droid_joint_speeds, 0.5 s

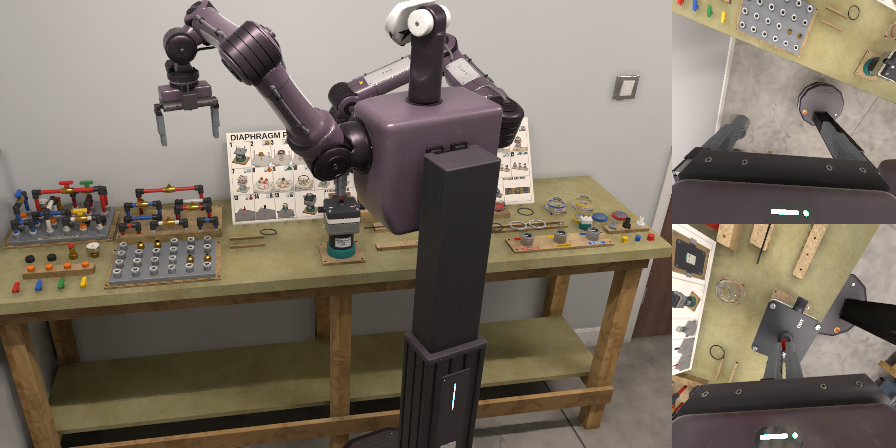R joints 109 6 -114 96 -66 17 75, 432 27 215, -1 0 -100, -97 -26 1, 4. L joints 17 146 -11 107 -84 54 96, 314 467 496, 0 0 -100, 0 -100 0, 110. Torso joints 860. Base. Camera -1135 756 1064, 80 -36 -49, -41 -91 0

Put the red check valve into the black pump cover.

[-0.01, -0.01, -0.01, 0.00, 0.01, -0.02, 0.00, 1.00, 0.00, 0.00, -0.01, -0.01, 0.00, 0.00, -0.01, 0.00, 0.000, 0.000, 0.000, 0.000]
